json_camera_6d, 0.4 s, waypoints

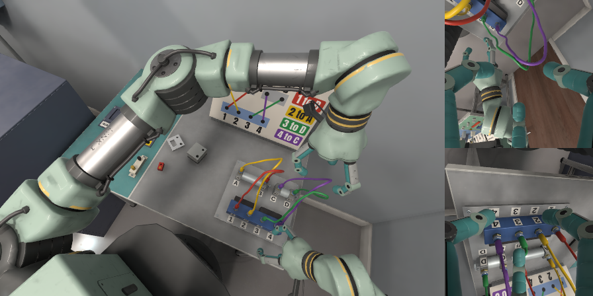R 150 293 593, -35 20 92, -63 -77 -7, 65, tips 0 -41 146, 35 20 147, -35 21 147. L 224 55 442, 14 67 73, 67 -61 43, 66, tips 0 41 144, 35 -20 143, -36 -21 144. Base. Camera 765, 9 -47 -88
{"right": {"position": [0.150, 0.293, 0.593], "rotation": [-0.696, 0.602, -0.391, -0.629, -0.774, -0.072], "gripper": 0.065, "thumb": [0.000, -0.041, 0.146], "index": [0.035, 0.020, 0.147], "middle": [-0.035, 0.021, 0.147]}, "left": {"position": [0.224, 0.055, 0.442], "rotation": [-0.731, -0.426, 0.534, 0.668, -0.608, 0.429], "gripper": 0.066, "thumb": [0.000, 0.041, 0.144], "index": [0.035, -0.020, 0.143], "middle": [-0.036, -0.021, 0.144]}, "base": [0.000, 0.000, 0.000]}

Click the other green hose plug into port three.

{"right": {"position": [0.151, 0.293, 0.593], "rotation": [-0.696, 0.602, -0.391, -0.629, -0.774, -0.072], "gripper": 0.065, "thumb": [0.000, -0.041, 0.146], "index": [0.034, 0.020, 0.147], "middle": [-0.035, 0.020, 0.147]}, "left": {"position": [0.224, 0.053, 0.440], "rotation": [-0.731, -0.426, 0.533, 0.668, -0.607, 0.430], "gripper": 0.066, "thumb": [0.000, 0.041, 0.143], "index": [0.035, -0.020, 0.143], "middle": [-0.036, -0.021, 0.144]}, "base": [0.000, 0.000, 0.000]}
